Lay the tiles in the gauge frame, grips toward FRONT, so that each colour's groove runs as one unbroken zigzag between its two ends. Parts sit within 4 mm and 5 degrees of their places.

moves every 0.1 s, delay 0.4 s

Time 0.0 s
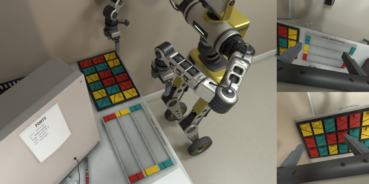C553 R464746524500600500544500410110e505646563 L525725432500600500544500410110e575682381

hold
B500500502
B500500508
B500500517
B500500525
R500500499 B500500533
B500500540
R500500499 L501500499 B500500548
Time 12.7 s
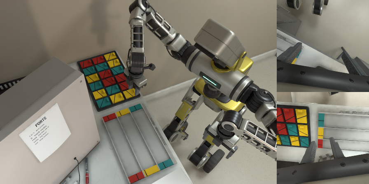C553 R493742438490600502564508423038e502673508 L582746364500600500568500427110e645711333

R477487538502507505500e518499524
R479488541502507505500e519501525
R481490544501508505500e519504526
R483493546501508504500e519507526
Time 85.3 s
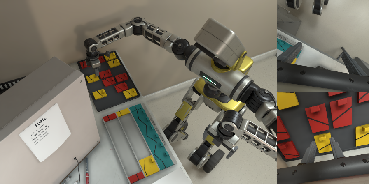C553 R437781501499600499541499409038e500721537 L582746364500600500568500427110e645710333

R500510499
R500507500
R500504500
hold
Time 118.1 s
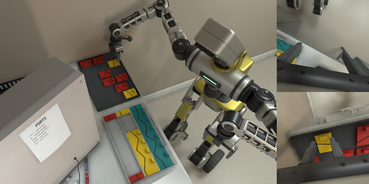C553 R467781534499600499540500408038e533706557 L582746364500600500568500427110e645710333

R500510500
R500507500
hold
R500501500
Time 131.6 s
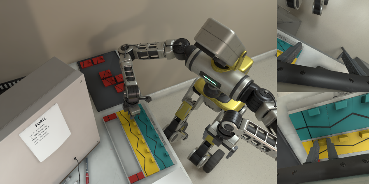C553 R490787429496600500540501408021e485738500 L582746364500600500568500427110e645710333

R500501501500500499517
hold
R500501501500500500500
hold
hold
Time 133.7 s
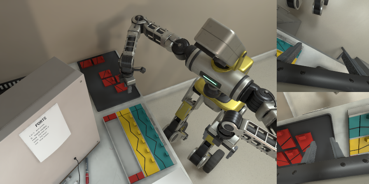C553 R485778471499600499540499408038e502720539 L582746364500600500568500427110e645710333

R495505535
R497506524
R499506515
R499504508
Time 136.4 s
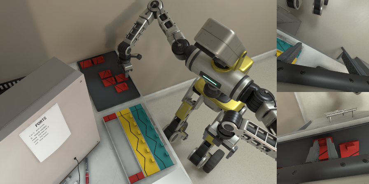C553 R481788503499600499540500408021e525705554 L582746364500600500568500427110e645710333

R505486464499500501500
R506493454
R506497449500500501500
R506500448500500501500
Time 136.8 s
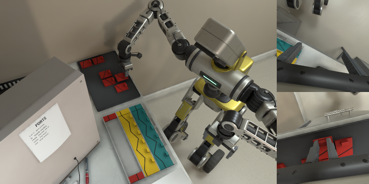C553 R482782499499600499540500408021e525705554 L582746364500600500568500427110e645710333

R507500449499500501500
R507500449499500502500
R506500448499500502500
R506500448
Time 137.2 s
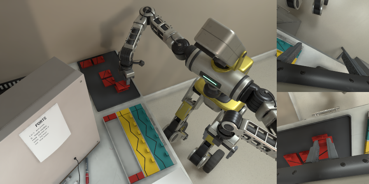C553 R484779479498600499540500408021e513712548 L582746364500600500568500427110e645710333

R506500448499500501500e473522451
R506499447499500502500e477517448
R506499447499500502500e481515447
R506500448e486513447
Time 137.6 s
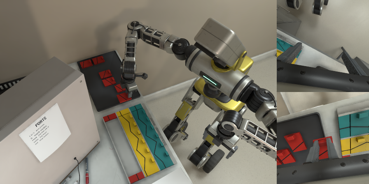C553 R487779456496600498540500408021e496725532 L582746364500600500568500427110e645710333

R506499449499500501500
R507499449498500502500
R507500448
R506500448
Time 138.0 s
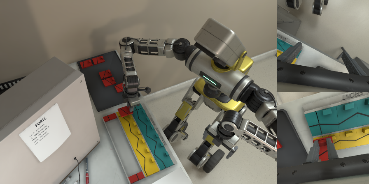C553 R490779433494600497540500408021e486733508 L582747364500600500568500427110e645710333

R506499448499500501500
R506499448499500502500
R506499448499500502500
R506499447498499502500
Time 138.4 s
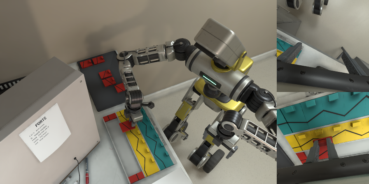C553 R492779410492600496540500408021e483737485 L582746364500600500568500427110e645710333

R506500447
R505501449499500502500e523489455
R504503456
R503503465498500501500
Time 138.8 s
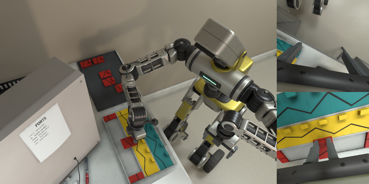C553 R495779387490599496540500408021e488737462 L582746364500600500568500427110e645711333

R502504476
R500505486
R499504494
hold
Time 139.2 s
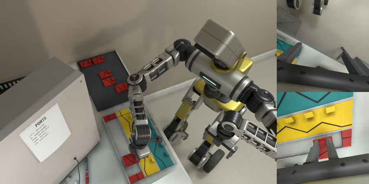C553 R498779366488599495540500408021e498733442 L582746364500600500568500427110e644711333

hold
R500500500
R500501500
R501507500500500501500
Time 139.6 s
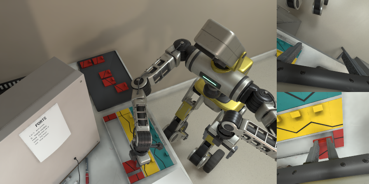C553 R498781361488599494540499408021e503733436 L582746364500600500568500427110e644711333

R501513500
R501513500
R502510499
R506505498
R508502496
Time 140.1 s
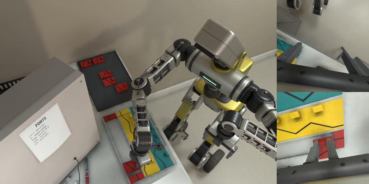C553 R498783361487599494540500408021e503733436 L582746364500600500568500427110e645711333

R506501497501500497500
R505501498503500492500
R504502499504500491500
R503503500503500492500
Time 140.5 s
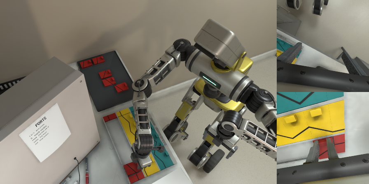C553 R499787360487599494540500408021e504736436 L582746364500600500568500427110e645711333

R503503501502500494500
R502503501
hold
hold
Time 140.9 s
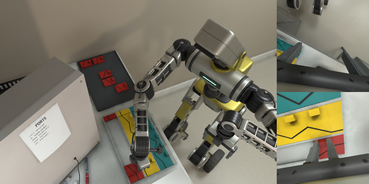C553 R500787359495600498540500408021e507735433 L582746364500600500568500427110e644711333

R503501500500500499517
hold
hold
hold
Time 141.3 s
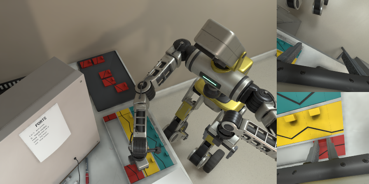C553 R499788359498600499540499408021e508735432 L582746364500600500568500427110e645711333

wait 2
R500493500
R499486502
R497480509
R494477519
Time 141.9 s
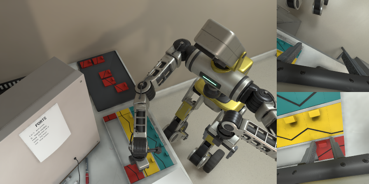C553 R500788359499600499540499408038e508735432 L582746364500600500568500427110e645711333

R490482533e471497531
R486489545
R484496551
R485500552
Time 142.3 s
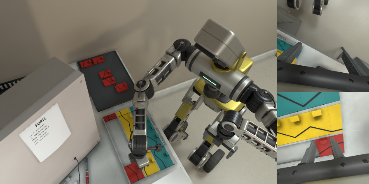C553 R500783361499600498540499408038e506733434 L582746364500600500568500427110e645711333

R485501552
R485501552
R485501552
R485501552e490499550
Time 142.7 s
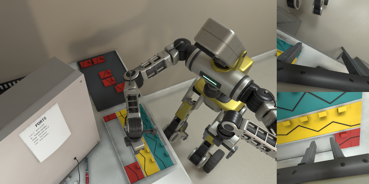C553 R494777379499600498540499408038e492734451 L582746364500600500568500427110e645710333

R485500552e493496551
R485501552e498496551
R485501552e502495551
R484501552e505492551
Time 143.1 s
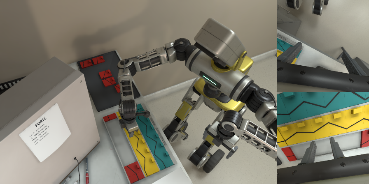C553 R488777402499600498540499408038e485737473 L582746364500600500568500427110e645710333

R485502552
R485501551
R484500550
R484500550501500499500
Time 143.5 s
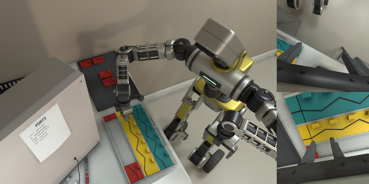C553 R481777425499600498540499408038e483735497 L582746364500600500568500427110e645710333

R484500551
R484500551
R484500552
R484501552
